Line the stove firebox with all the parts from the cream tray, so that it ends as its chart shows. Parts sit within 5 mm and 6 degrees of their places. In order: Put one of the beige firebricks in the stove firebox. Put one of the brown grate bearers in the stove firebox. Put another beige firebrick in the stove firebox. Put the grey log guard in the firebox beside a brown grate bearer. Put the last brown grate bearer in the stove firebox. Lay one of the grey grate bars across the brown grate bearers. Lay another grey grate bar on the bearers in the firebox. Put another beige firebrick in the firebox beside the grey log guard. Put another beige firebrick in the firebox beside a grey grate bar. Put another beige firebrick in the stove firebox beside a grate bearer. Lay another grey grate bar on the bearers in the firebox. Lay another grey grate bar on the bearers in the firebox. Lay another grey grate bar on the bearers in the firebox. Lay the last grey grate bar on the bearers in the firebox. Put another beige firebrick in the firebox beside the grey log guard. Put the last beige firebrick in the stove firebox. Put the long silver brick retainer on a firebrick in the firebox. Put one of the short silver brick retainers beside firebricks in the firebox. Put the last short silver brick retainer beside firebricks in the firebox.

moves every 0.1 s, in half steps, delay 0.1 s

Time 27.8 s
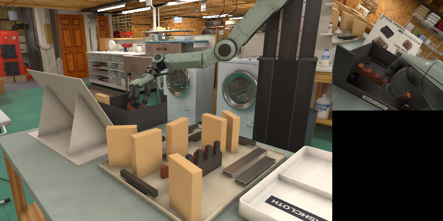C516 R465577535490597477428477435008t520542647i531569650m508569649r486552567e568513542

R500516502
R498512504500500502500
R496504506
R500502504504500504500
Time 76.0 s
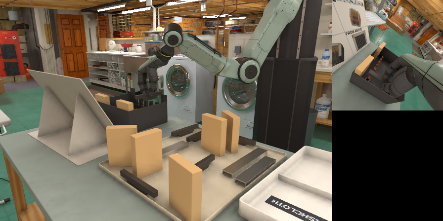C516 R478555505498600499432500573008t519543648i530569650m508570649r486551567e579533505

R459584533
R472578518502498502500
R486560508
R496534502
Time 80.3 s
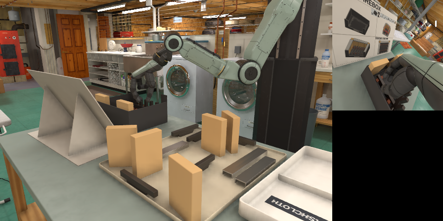C516 R474559498499600500402499522018t519537649i531575650m509575650r486548579e583536511

R541506415498428498500
R544510413498428500500
R544514409498428498500
R542514409498428498500
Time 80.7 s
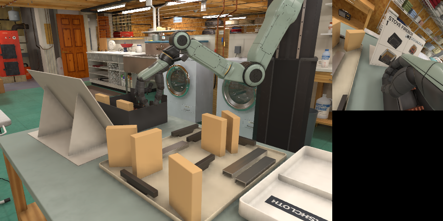C516 R483559479499600500405499468018t519537649i531575650m509575650r486548580e587538510

R542514409498428498500
R544514409498428498500
R546516411498428498500
R546518409498428498500
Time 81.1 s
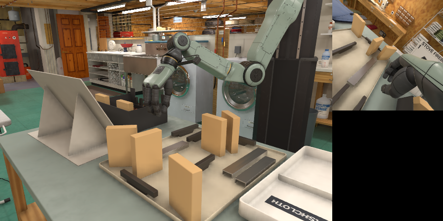C516 R493562459499600500436500423018t519537649i531575650m509575650r486548580e585537507

R546518407498428498500
R544518407498428498500
R546518409498428498500
R546520409500430498500
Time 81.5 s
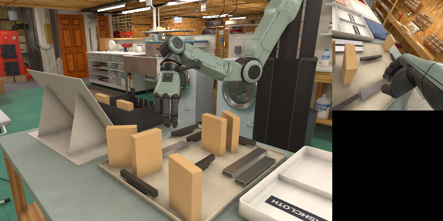C516 R503566439499600500487500401018t519537649i531575650m509575650r486548580e579532500

R544520411500430498500
R543520415498432498500
R539520425498440500500
R535520435500448500500
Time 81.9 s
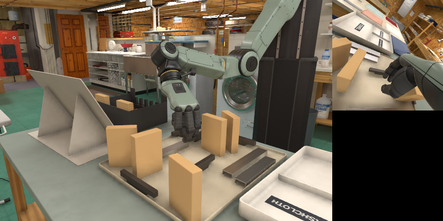C516 R513570419500600500540500408018t519537649i531575650m509575650r486548580e570522487

R529520446500458500500
R521528460498470500500
R512528474498480500500
R504514490500490500500
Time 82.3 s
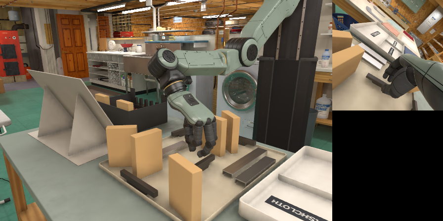C516 R520576407500600500568500427018t519537649i531575650m509575650r486548580e565512475

R500502498
hold
hold
R502512500t500498500i500502500m500502500
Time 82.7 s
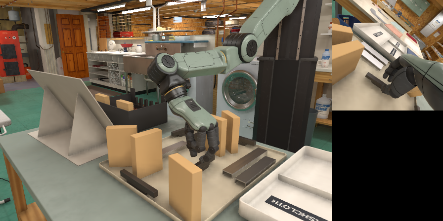C516 R520577406500600500571500430018t519537649i531575650m509575650r486548580e564509473

R502526500t500496500i500504500m500504500
R502530500
R500526498
R500514498
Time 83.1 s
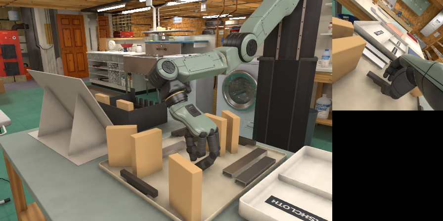C516 R521582406500600500571500430025t519534649i531578650m509578650r486548580e563508473

R500504500
hold
hold
Rt500504500i500499500m500498500
R500500498t500507500i500496500m500495500
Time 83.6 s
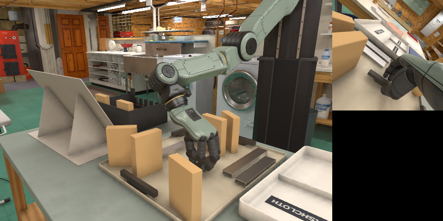C516 R521584405500600500571500430026t519533649i531579650m509579650r486548580e563508472

Rm500495500
Rt500506500i500495500m500495500
R500498500t500505500i500495500m500495500
Rt500500499i500495500m500495500
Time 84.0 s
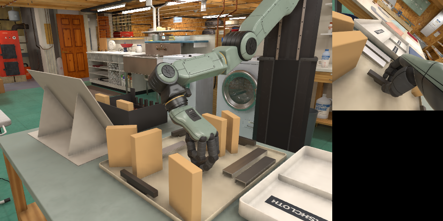C516 R521584405500600500571500430014t519540649i531574650m509573650r486548580e563507472

Ri500495500m500494500
Rt500503499i499500500m500499499
Rt501516496i499496498m499495497r500500498
Rt503528491i498491496m499491495r500500496
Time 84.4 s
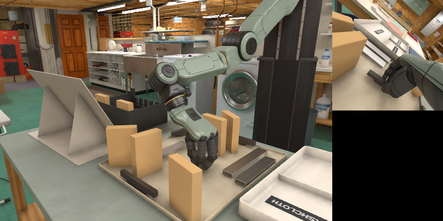C516 R521584405500600500571500430012t519539649i531570650m509570650r486548580e563507472

Rt504535486i497485494m498485493
Rt504532486i497484494m499484492r500500496
R500498500r500500497
R500494500t504531487r500500497
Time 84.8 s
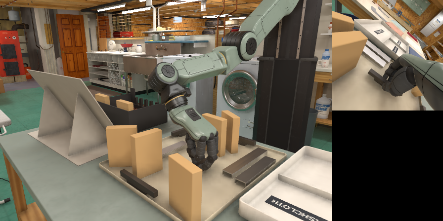C516 R521584405500600500571500430008t519544648i530571650m508570650r486549575e563507472

R500488500r500501497
R500480500
R500466500r500501497
R500458500
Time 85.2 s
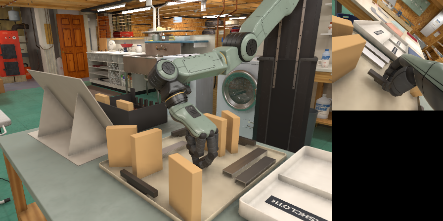C516 R521581405500600500571500430008t520544648i530571650m509570650r486549572e563508473

R502472500r500501497
hold
hold
Rr500501499
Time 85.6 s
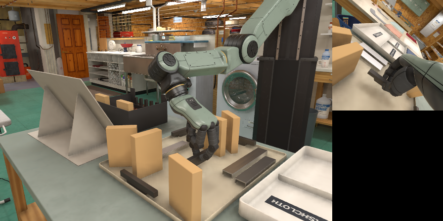C516 R521577405500600500571500430008t519544648i530571650m509570650r486550568e564510473

hold
R500496500
hold
R498496500
hold
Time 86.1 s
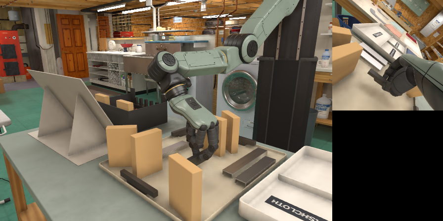C516 R521576405500600500571500430008t519544648i530571650m509570650r486551568e564509473

hold
hold
R496480512500510500500
R490464528500520500500
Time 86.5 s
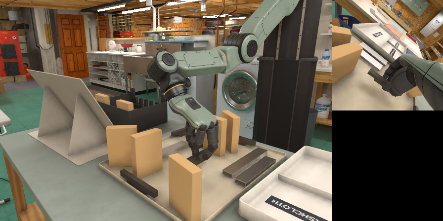C516 R520576405500600500571500429008t519544648i530571650m509570650r486551568e564509473

R483466548500532500500
R477474560500542498500
R471476572498550498500
R465476579500558500500
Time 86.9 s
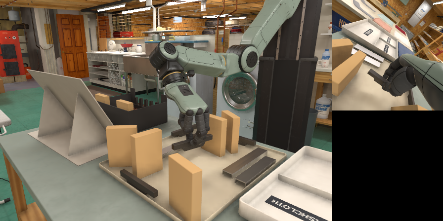C516 R515569416500600499548499412008t519544648i530571650m509570650r486551568e569519483

R462478587500562500500
R462478591500564500500
R462478591500566500500
R462480591502566500500
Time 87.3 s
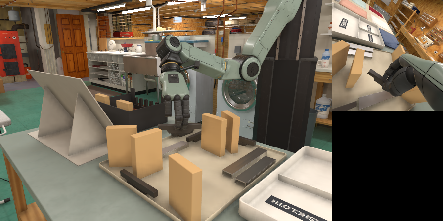C516 R507564436500600499501499400008t519544648i530571650m509570650r486551568e576530497

R462482591502566500500
R462482591500566500500
R462482593502566500500
R462482593502566500500
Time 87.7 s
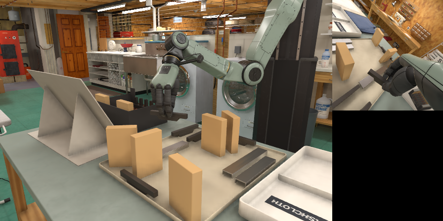C516 R498560456500600498451498413008t519544648i530571650m509570650r486551568e584536507

R462482589502566502500
R462484589502568502500
R462484589502568500500
R462486589502566500500
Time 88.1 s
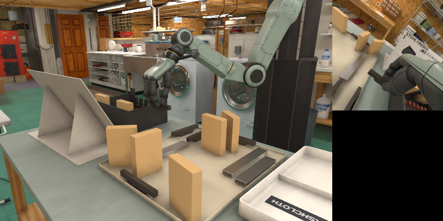C516 R489556477499600498414498449008t519544648i530571650m509570650r486551568e588539512

R462488589504566500500
R460492587504566500500
R459498583504566500500
R459506575504566500500
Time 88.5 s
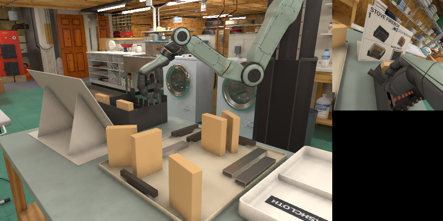C516 R481555497499600499400499498008t519544648i530571650m509570650r486551568e587538514

R457518567504566502500
R455536559504566502500
R455550547502562500500
R459560537502556500500
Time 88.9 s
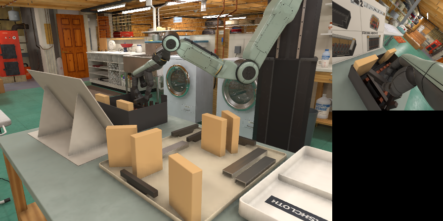C516 R471561512499600500412499547008t519544648i530571650m509570650r486551568e581535513

R468562525504544500500
R480556514504528500500
R490540504504514500500
R498516498502504502500
